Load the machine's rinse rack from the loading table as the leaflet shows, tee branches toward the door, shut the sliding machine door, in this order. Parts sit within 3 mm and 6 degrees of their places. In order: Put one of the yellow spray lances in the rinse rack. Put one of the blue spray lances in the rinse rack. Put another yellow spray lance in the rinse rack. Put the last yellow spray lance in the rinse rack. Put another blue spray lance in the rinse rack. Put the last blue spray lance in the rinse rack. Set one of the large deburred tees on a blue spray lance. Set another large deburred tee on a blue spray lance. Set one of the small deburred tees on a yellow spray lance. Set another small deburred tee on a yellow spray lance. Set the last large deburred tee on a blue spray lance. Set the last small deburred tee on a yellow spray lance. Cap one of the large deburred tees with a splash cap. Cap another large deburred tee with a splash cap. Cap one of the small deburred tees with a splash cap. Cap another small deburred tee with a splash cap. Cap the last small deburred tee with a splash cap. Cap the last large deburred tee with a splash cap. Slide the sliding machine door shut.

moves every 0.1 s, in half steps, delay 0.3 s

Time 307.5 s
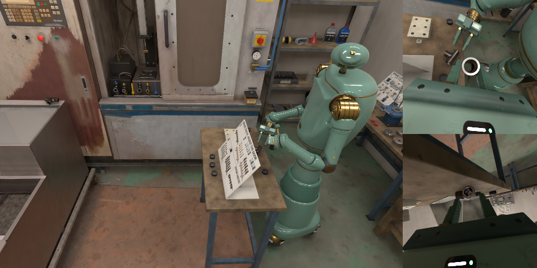C537 R613771584458554427587501451043e704727643 L619735545514563577598499482037e677728489

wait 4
R499500497
R498502495501502498500
R496504494
R496506494
R496506492
R494504492
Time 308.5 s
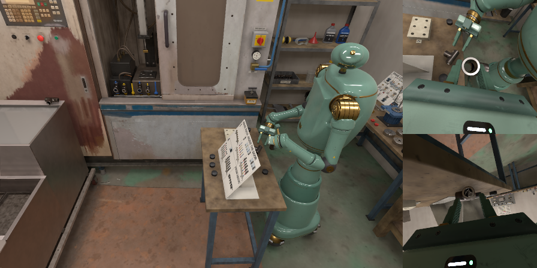C537 R613772583458555428587500450043e704727642 L620734545514563577598499482037e677728489

R496506492
R496506492
R496506492
R496506492
R496508492
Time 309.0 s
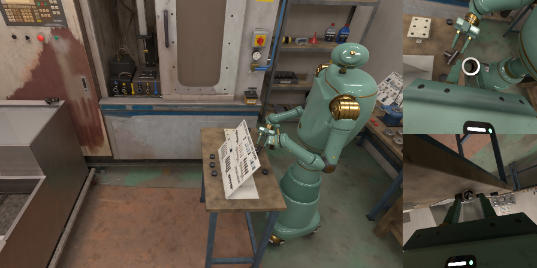C537 R612774581458555428586500450043e702728640 L619734545514563577598499482037e677728489

R496506492
R496506494
R496506494
R498504495
R498502495
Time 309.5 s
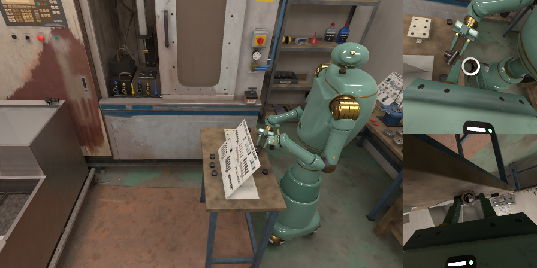C537 R611775579458555428587500450043e701728638 L620734545514563577598499482037e677728489

hold
hold
hold
R502500501502500501460
R502500501502500501460
R502500501500500500469
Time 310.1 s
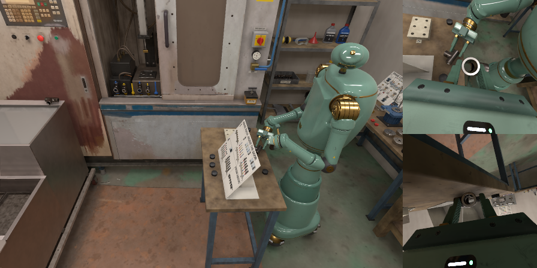C537 R610777578458555428586500450043e700728637 L620734545514563577598499482037e677728489

hold
hold
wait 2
R502496501
R502494501
R502488501
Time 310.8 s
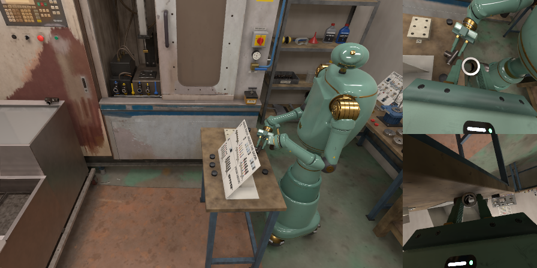C537 R610777578458555428586500450031e700728637 L619734545514563577598499482037e677728489

R500480500
R500476500
R501474498
R501474498
R500478500
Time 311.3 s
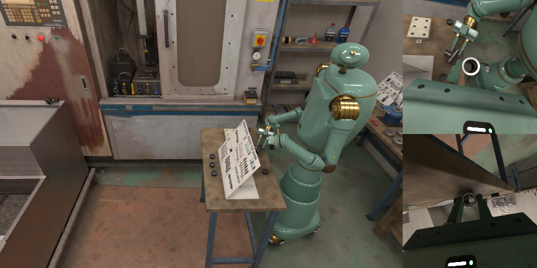C537 R610774578458556428586500450031e700728638 L619734545514563577598499482037e677728489

R499484502
hold
R500494500
hold
hold
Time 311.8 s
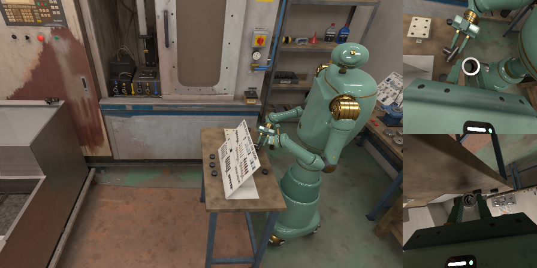C537 R610769578458556428586500450031e701728639 L619734545514563577598499482037e677728489

R502498501
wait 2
R503492503501498504500
R508484507502494507500
R514472514507490511500
R519460519512486515500
R523452525514482520500e516492533
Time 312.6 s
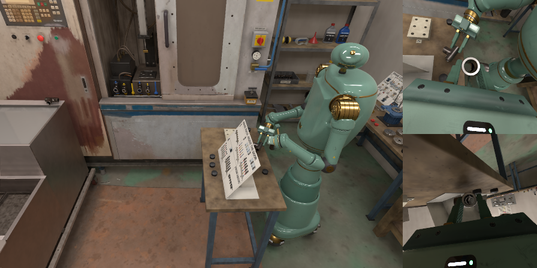C537 R610769578458556428587501450031e701728639 L619735545514563577598499482037e677728489

R524448528515480522500
R521452524515478522500
R517460519517478523500
R512470515517478523500
R509478512515476522500
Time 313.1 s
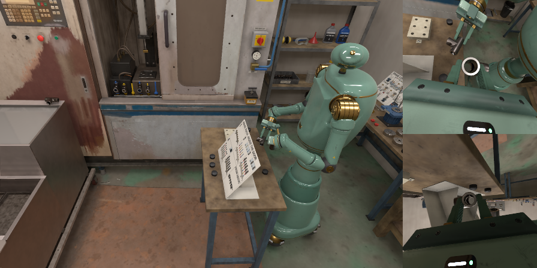C537 R614760583459557429591517462031e705726648 L619735545514563577598499482037e677728489

R507480511515476522500
R506482513516478521500
R507482511516478521500
R509482512515478522500
R509482512515478522500
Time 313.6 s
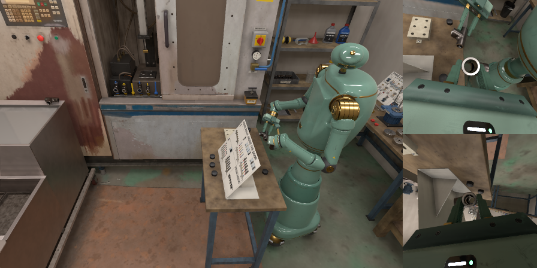C537 R618751588462561430590542488031e704722656 L619735545514563577598499482037e677728489

R509482512517478523500
R507482511517476523500
R507482511516476521500
R507482511516478521500
R507482511515478522500
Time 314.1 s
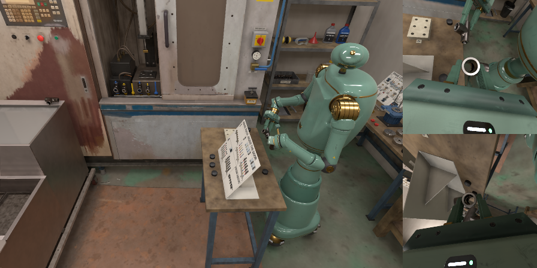C537 R619747591464564432581558511031e703719662 L620734545514563577598499482037e677728489

R507482511515478522500
R507486509516476521500
R506488506514476520500e494492511
R506490506514476520500
R506492506514474520500
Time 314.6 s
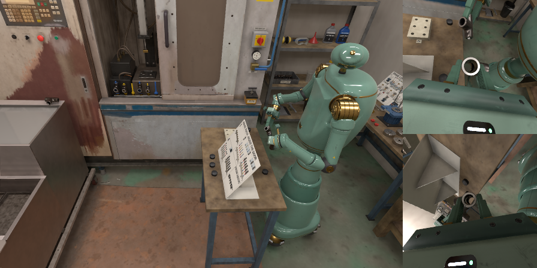C537 R621743595464568435560570540031e701715668 L620734545514563577598499482037e677728489

R507492505514474520500
R507492505515476518500
R507492505515476518500
R508494507514474520500
R506492506514474520500
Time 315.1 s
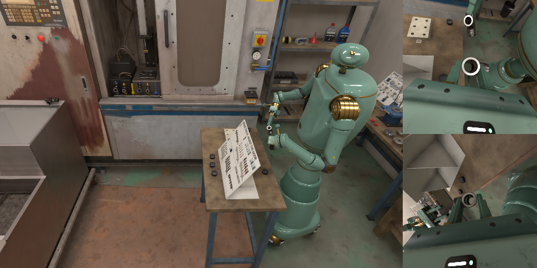C537 R622741596467570437534571561031e699713672 L619734545514563577598499482037e676728489

R507492505514474520500
R507492505515474518500
R507492505513474517500
R506492506513474517500
R507494505515472518500
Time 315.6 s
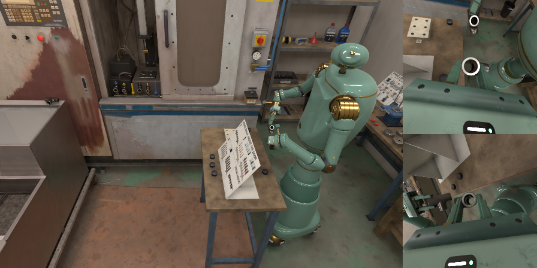C537 R624739598468573440505565576031e697710675 L619734545514563577598499482037e676728489

R507494505515472518500
R507492505513474517500e499494504
R507492505513474517500
R507492505513472517500
R506492506513472517500
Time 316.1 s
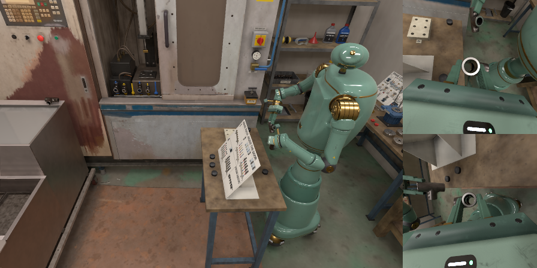C537 R625738599471576443475552582031e695707678 L619734545514563577598499482037e676728489

R506492506513472517500
R507492505513472517500
R507492505511472517500
R507494505511472517500
R507494505514472515500
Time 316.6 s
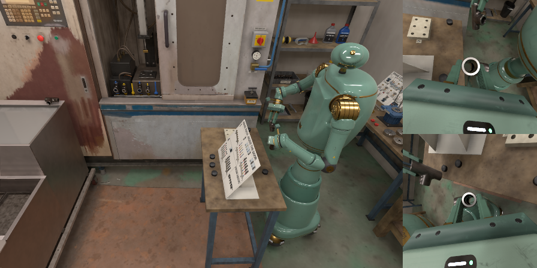C537 R626736601473579445447535577031e694705680 L619735545514563577598499482037e677728489

R507492505514472515500
R507490505511470517500
R509492505511470517500
R506494506512474515500
R505494504510478512500
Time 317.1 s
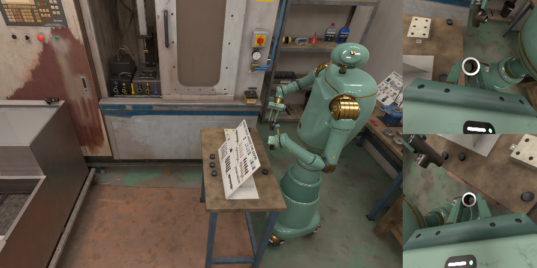C537 R628734602474581448424516563031e692702682 L619734545514563577598499482037e677728489

R504496501506484508500
R504496501502490505500
hold
R502496501502500501500
hold
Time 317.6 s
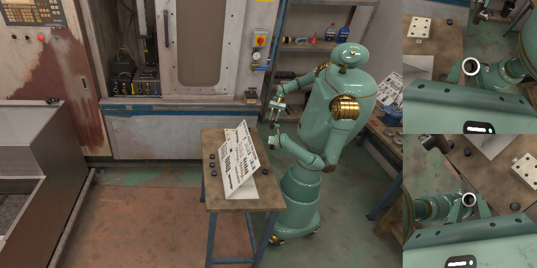C537 R629733603476583450411501545031e691700683 L619735545514563577598499482037e677728489

hold
hold
B499501499
B498503498
B496505497
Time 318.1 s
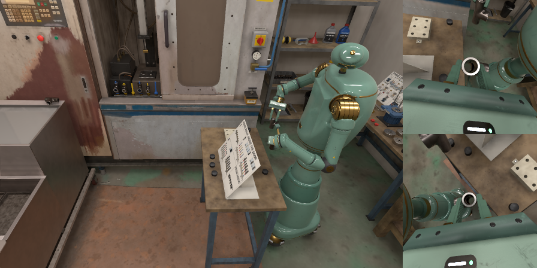C537 R630733603476583451410500543031e690700683 L619735545514563577598499482037e677728489

B494508496
B492510494
B491512493
B490514492
B488517490
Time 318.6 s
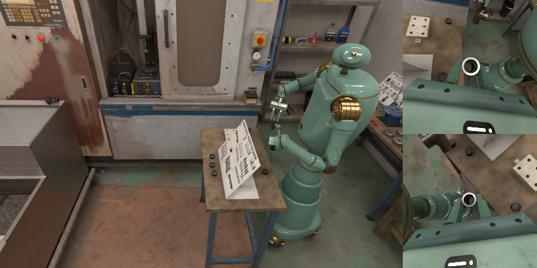C537 R631733601475583451410500544031e693700681 L620735544515563576598499482037e677728487

B486519489
B484521488
B483523486
B482525485
B480526484
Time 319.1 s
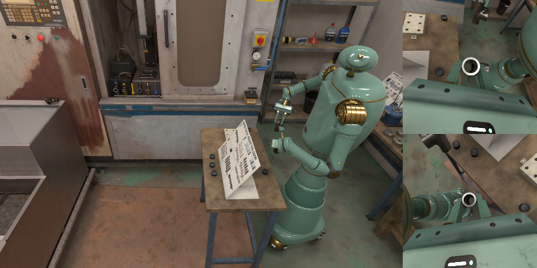C537 R637733593474583452412500548031e701700672 L625735536518563576598499478037e679728478

R501498498 B479528484
B478530483
B477532481
B475534480
B474535480
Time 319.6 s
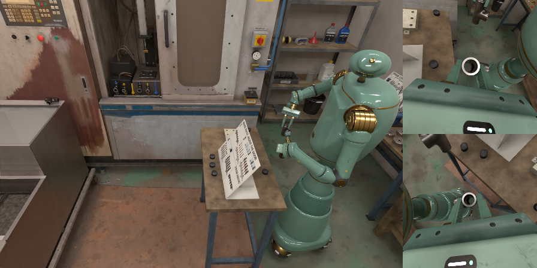C537 R646733581471583453415500553031e714700656 L631734524522563575596499472037e681728464

B474536479
B473537478
B472538478
B472539478
B471540477
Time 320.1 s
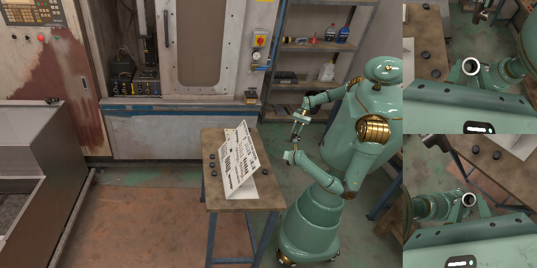C537 R656733565468583455419500558031e730700634 L636734510527563573594499466037e683728445

B470541476
B470541476
B470541476
B470542475
B470543475
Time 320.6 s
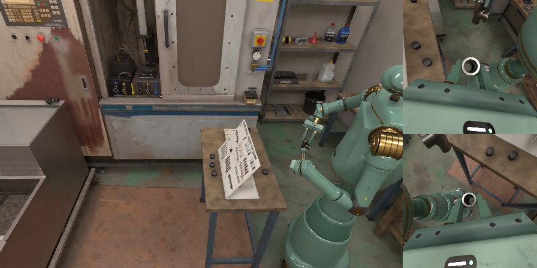C537 R667733545464583458424500565031e746700607 L642735492533563570591499458037e683728423

B469542476
B469542476
B470542475
B470541475
B470541476
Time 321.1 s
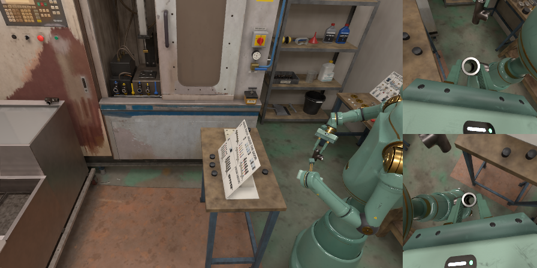C537 R677733520460583462431500572031e761700577 L647735469540563567586499449037e682728399

B471541477
B471540477
B471539477
B472538478
B474537479
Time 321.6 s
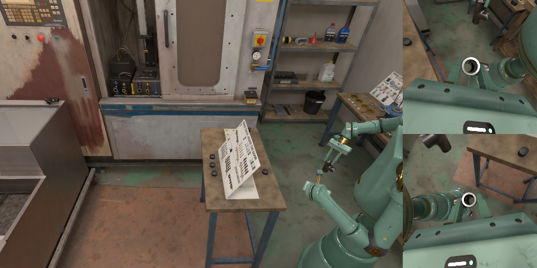C537 R684733499457583466437500578031e773700546 L650734451545563563582499442037e678728376

B474535479
B475534480
B476533481
B477532481
B478530482
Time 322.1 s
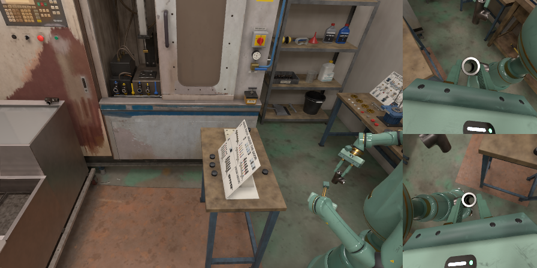C537 R689733476454583470444500583031e781700517 L651735431551563559576499435037e672728356

B479528484
B481526485
B482524485
B483522487
B485521488
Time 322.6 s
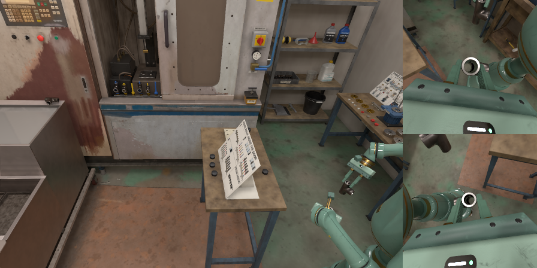C537 R691733458452583473450500587031e786700493 L650734416555563555572499430037e667728339

B487519489
B488516491
B489514492
B491512493
B493509494
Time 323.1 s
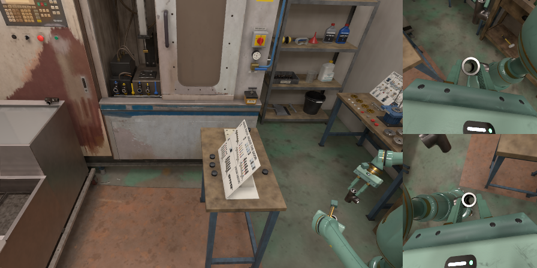C537 R692733446451583475454500589031e789700475 L649734406557563553568499427037e662728328

B495507496
B496505497
hold
B500502499
B501504499
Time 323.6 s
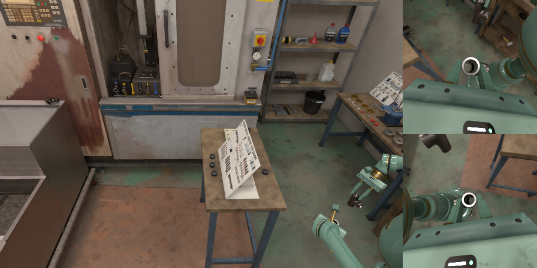C537 R692733440450583476456500590031e790700466 L649734401558563552567499425037e660728322

B502506498
B503510497
B504514496
B505518494
B506521493
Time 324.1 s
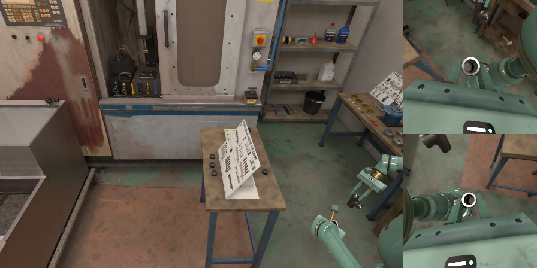C537 R691733439450583476456500590031e789700464 L647734400559563551566499425037e658728321

B507524492
B508528491
B509532490
B510535489
B511538488
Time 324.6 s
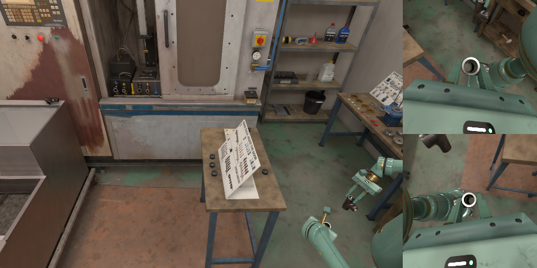C537 R682733435450583478459500591031e782700459 L638734397560563550564499423037e647728318

B512541487
B512544486
B513546485
B515550484
B516553484
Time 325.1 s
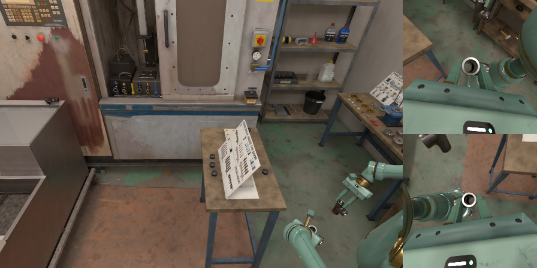C537 R666733428449583480463500593031e767700448 L620734392562563547561499421037e627728313

B516555483
B517557481
B518558480
B519559479
B519561479
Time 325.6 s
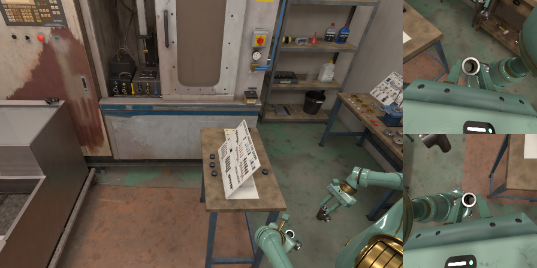C537 R642733419448584483468500595031e743701434 L594735386565563543556499417037e597728307

B520564479
B519566479
B519567479
B519569479
B520570479
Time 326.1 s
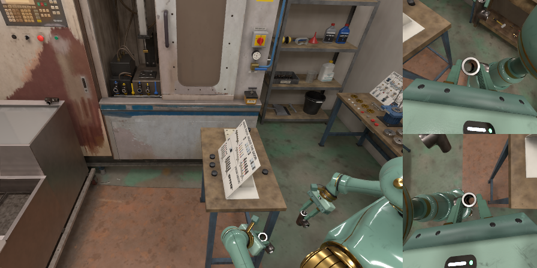C537 R616733412446583487476500597031e720700418 L565735383568563538549499413037e562728304

L504500508498500499500 B521572480
B521571478
B521570477
B521570477
B521571477
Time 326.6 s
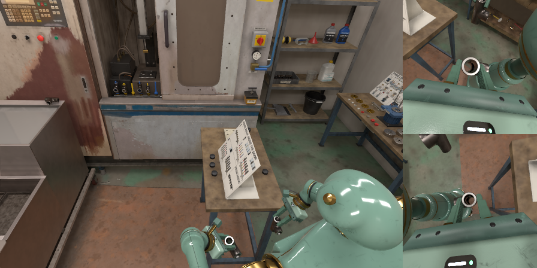C537 R583733404446584492484499599031e689699403 L530734379571563532542499409037e522728303

B521571477
B521570477
B521570477
B521569478
L500500500 B520568478
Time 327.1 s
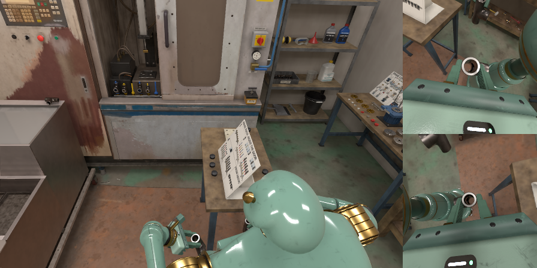C537 R551733401445584496492499600031e657699390 L496734381573563526534499406037e481728306

B520567478
B521565477
B521563477
B520562479
B519561481
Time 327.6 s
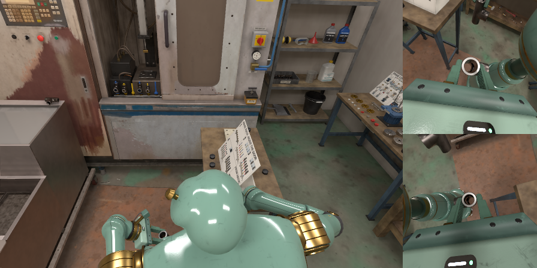C537 R520733399445583501500499600031e623699381 L464734383575563520527499404037e441728310

B517560482
B515558483
B514555484
B514552484
B514549484
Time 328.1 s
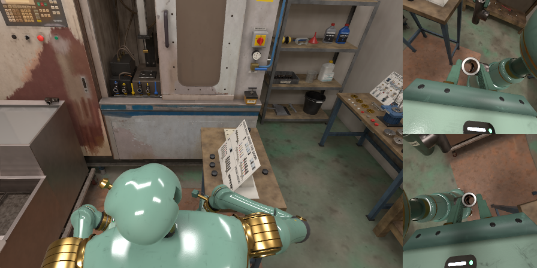C537 R491733402445583505508500600031e590700377 L434734391577563514519499402037e405728319

B514547485
B513544486
B512541487
B510538488
B510535489
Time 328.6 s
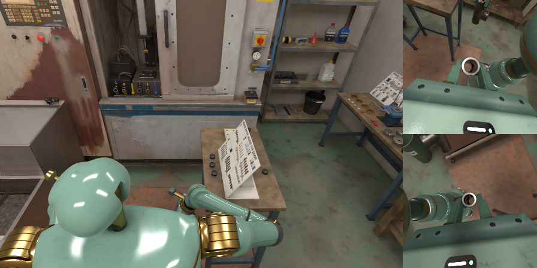C537 R468733405445583508514500599031e565700373 L410734397577563509513499401037e376728327

B509532490
B508529491
B507525492
B506521493
B505518494
